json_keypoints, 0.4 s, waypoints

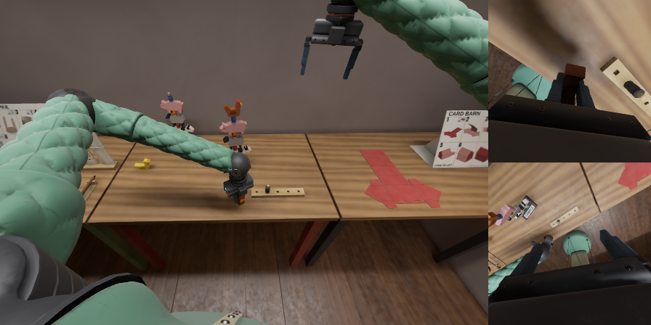R 761 -28 546, 0 0 -100, 0 -100 0, 110. L 578 184 65, 0 0 -100, 71 -70 0, 24. Base. Camera 143 27 741, 68 21 -70, 30 -96 0
{"right": {"points": [761.2, -27.3, 665.8, 761.1, 37.4, 545.6, 761.1, -92.6, 546.0]}, "left": {"points": [577.6, 184.6, 185.3, 593.1, 168.7, 65.3, 562.1, 199.4, 65.2]}, "base": [0.0, 0.0, 0.000]}

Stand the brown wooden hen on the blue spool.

{"right": {"points": [761.7, -26.9, 665.6, 761.5, 37.8, 545.4, 761.5, -92.2, 545.8]}, "left": {"points": [642.8, 303.3, 260.4, 650.8, 297.9, 140.4, 633.5, 308.0, 140.4]}, "base": [0.1, 0.1, 0.000]}
